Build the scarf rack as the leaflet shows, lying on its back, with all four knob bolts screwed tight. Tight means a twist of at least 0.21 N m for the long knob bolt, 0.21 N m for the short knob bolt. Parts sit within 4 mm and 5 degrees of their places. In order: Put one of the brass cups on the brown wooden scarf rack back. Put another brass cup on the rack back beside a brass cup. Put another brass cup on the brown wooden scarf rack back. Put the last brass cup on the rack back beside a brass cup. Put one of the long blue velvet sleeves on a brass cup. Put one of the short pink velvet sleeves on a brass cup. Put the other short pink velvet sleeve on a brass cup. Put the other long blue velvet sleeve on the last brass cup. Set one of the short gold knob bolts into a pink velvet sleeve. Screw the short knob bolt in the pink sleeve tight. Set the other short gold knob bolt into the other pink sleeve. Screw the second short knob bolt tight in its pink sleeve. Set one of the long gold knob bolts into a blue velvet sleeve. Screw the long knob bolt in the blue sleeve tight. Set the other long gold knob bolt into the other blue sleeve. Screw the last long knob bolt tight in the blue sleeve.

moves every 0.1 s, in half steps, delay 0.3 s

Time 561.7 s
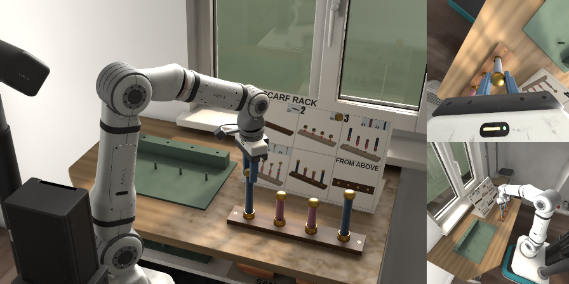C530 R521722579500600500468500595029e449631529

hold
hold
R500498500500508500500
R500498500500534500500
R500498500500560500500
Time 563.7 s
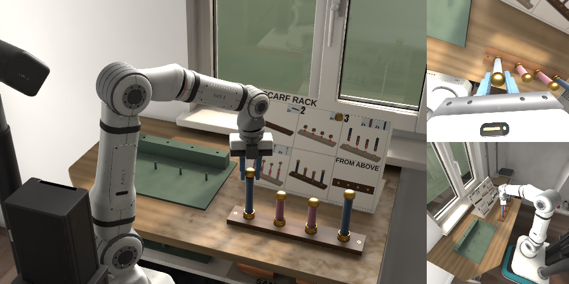C530 R521722579500600500599500489029e449631529

hold
hold
R500500500500500500516
hold
hold
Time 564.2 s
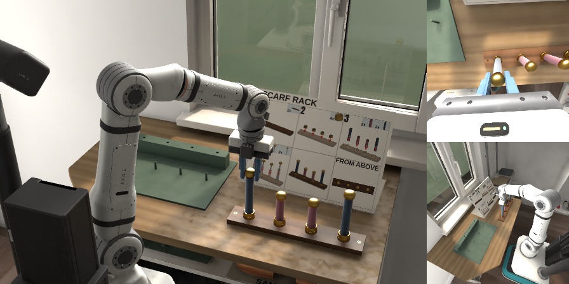C530 R521722579500600500593500464029e449631529

hold
hold
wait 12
R500500500500494500500
R500500500500472500500
R500500500500450500500
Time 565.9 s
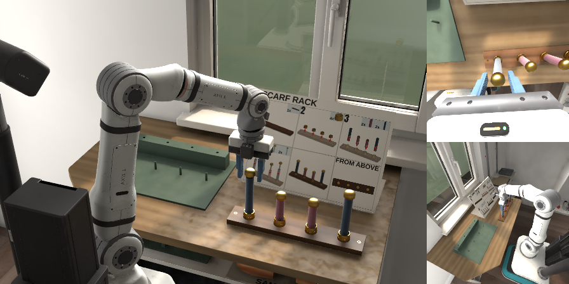C530 R521723579500600500593500464045e449631530

R500498500500440500500
R500498500500438500500
R500500500500438500500
R500500500500438500500
R500500500500438500500
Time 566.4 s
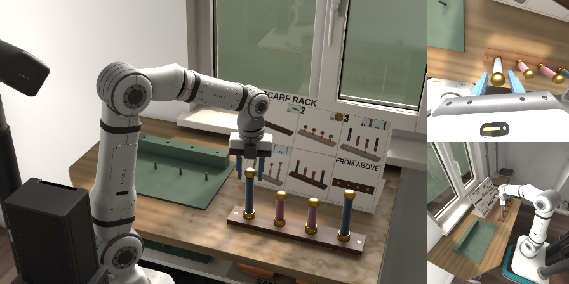C530 R521722579500600500600500495045e449631529

R500500498500438500500
R500500498500438500500
R500498500500438500500
R500498502500438500500
R500500500500438500500
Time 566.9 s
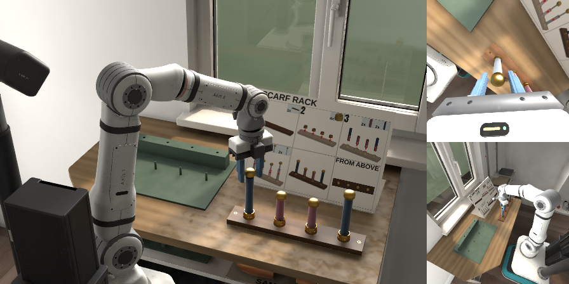C530 R521723579500600500586500551045e449631529

R500500500500438500500
R500500500500440502500
R500500500500440502500
R500500500500438500500
R500500500500438500500
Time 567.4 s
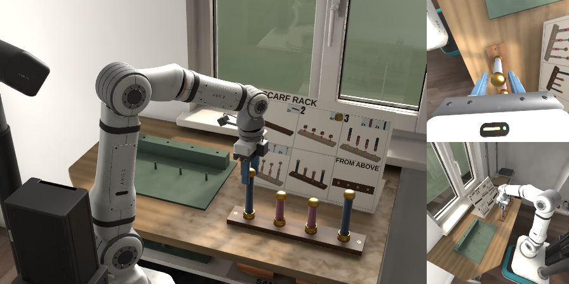C530 R521722579500600500539500592045e449631529

R500500500500438500500
R500500500500438500500
R500498500500438500500
R500498500500438500500
R500500500500438500500
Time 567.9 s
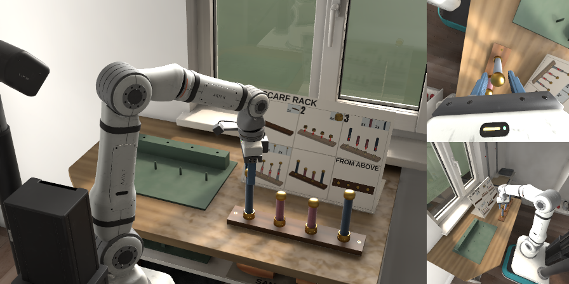C530 R521723579500600500482500598045e449631529

R500500498500438500500
R500500500500440500500
R500500500500440500500
R500500500500438500500
R500500500500444500500
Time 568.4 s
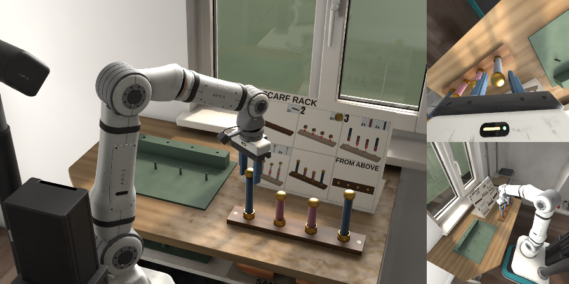C530 R521722579500600500431500572045e449631529

R500500500500466500500
hold
hold
hold
hold
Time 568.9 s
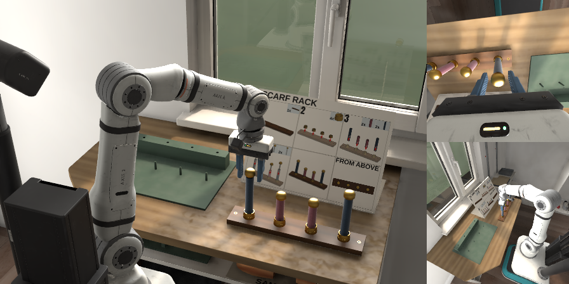C530 R521722579500600500407500536045e449631529

hold
hold
R500500502500500500495
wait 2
R500498500500500500495
hold
R500500500500500500495
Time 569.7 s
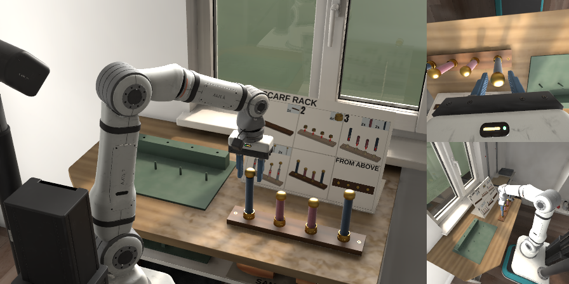C530 R521723579500600500407500536041e449631529

hold
R498500498500500500495
hold
R498500500500500500495
hold
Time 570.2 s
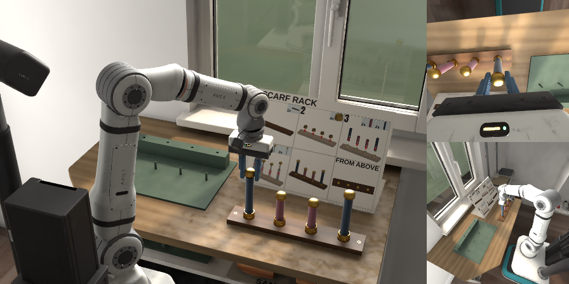C530 R521722579500600500407500536030e449631529

hold
R500500500
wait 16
R500500500500508500500
R500500500500536500500
R500500500500564500500
R500500500500578500500
R500500500500580500500
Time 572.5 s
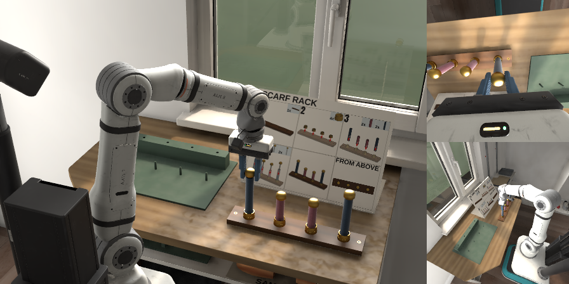C530 R521722579500600500409500541029e449631529

R500500500500580500500
R500500500500580500500
R500500500500580500500
R500500498500580500500
R500500498500580500500
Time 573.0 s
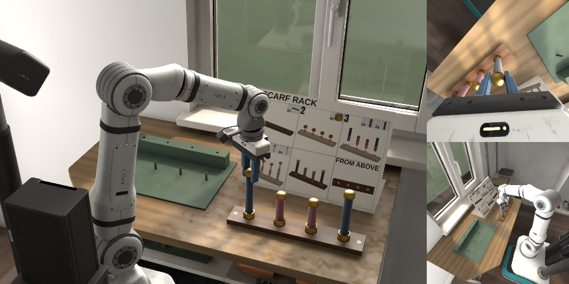C530 R521722579500600500459500591029e449631529

R500500500500580500500
R500500500500580500500
R500500500500580500500
R500500500500580500500
R500500500500580500500
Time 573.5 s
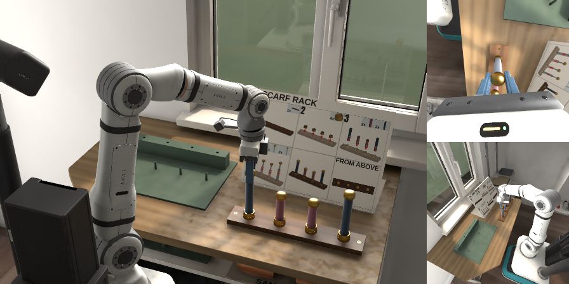C530 R521723579500600500532500595029e449631529

R500500500500580500500
R500500500500580500500
R500500500500580500500
R500500500500580500500
R500500500500580500500
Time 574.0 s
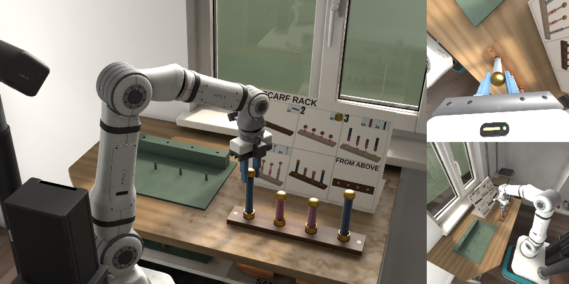C530 R521723579500600500588500548029e449631529

R500500500500580500500
R500500500500572500500
R500500500500542500500
R500500500500514500500
hold
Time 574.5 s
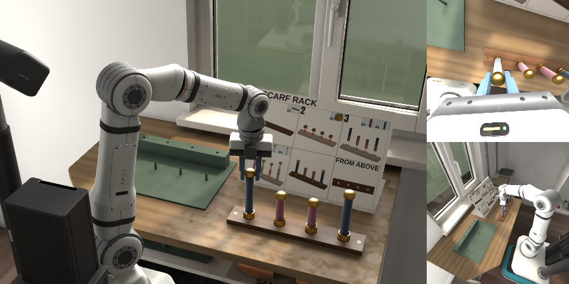C530 R521723579500600500597500476029e449631529

hold
R500500500500500500516
hold
hold
hold
hold
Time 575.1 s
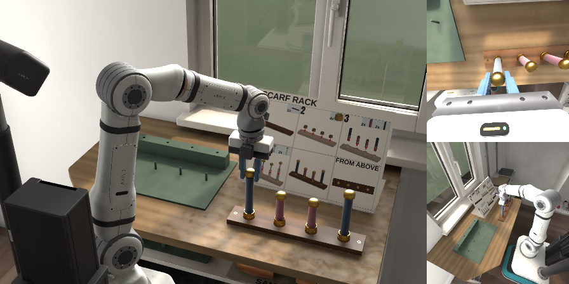C530 R521723579500600500593500464029e449631529

hold
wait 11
R500500500500494500500
R500500500500472500500
R500500500500450500500
R500500500500440500500
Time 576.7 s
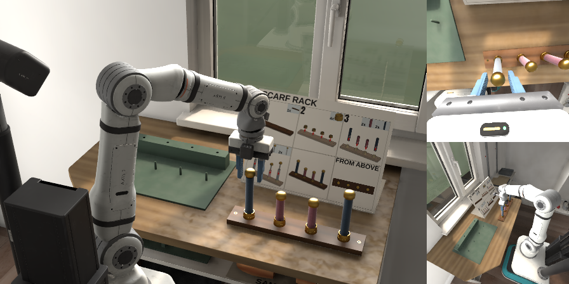C530 R521723579500600500594500466045e449631529

R500500500500438500500
R500498500500438500500
R500498500500438500500
R500500502500438500500
R500500502500438500500
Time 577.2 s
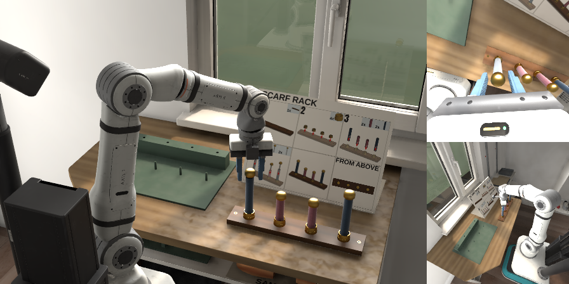C530 R521723579500600500599500512045e449631529

R500500500500438500500
R500500498500438500500
R500500500500438500500
R500500500500438502500
R500500500500438502500
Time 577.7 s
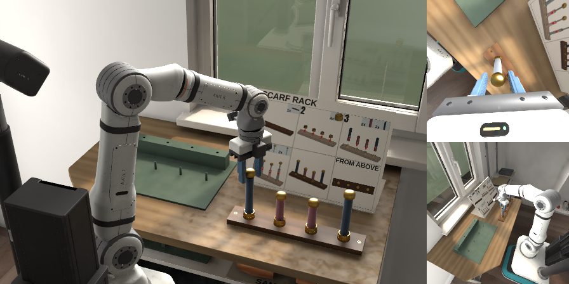C530 R521723579500600500576500565045e449631529

R502500500500440500500
R500498500500440500500
R500498500500438500500
R500500500500438500500
R500500498500438500500
